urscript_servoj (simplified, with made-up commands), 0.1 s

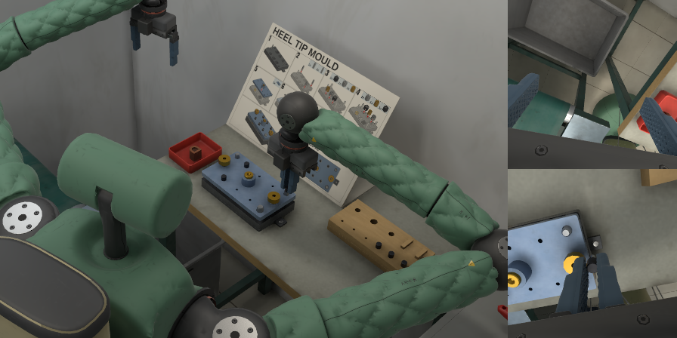R joints 97 40 -76 127 -75 101 -77, 558 -70 111, 0 0 -100, -24 -97 0, 12. L joints 102 64 -79 103 100 -109 41, 720 439 182, 0 0 -100, 0 -100 0, 110. Torso joints 461. Camera -594 -631 1283, 65 37 -66, 54 -84 6
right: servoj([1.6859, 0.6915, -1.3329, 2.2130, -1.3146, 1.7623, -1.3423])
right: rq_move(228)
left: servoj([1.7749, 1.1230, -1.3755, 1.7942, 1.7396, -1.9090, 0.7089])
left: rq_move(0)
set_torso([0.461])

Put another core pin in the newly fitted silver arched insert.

right: servoj([1.6985, 0.6007, -1.3463, 2.1947, -1.3152, 1.7410, -1.2714])
right: rq_move(255)
left: servoj([1.7750, 1.1231, -1.3753, 1.7960, 1.7394, -1.9085, 0.7104])
